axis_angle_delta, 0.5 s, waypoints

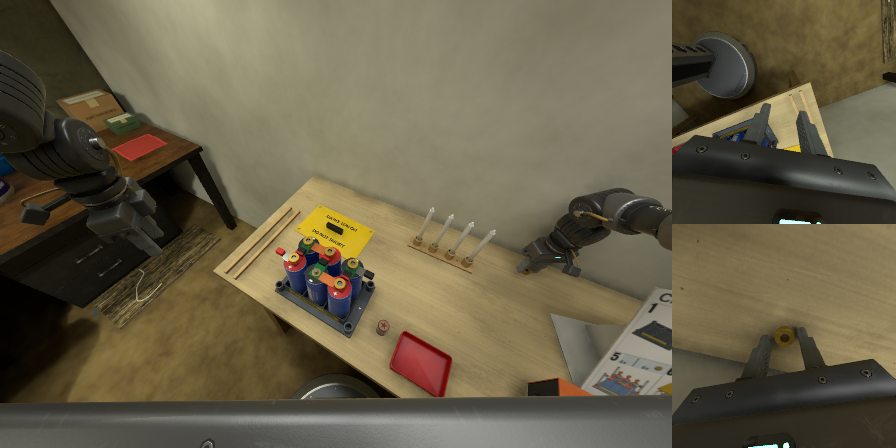R 484 -631 22, 0 0 -100, 3 100 0, 37. L 404 370 298, 0 0 -100, 92 38 0, 37. Base. Camera 128 -1 671, 65 -1 -76, -1 -100 0

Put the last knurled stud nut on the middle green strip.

right position: 0.0 0.0 -0.3; gripper: 0.0
left position: 0.0 0.0 0.0
base: 0.0 0.0 0.0
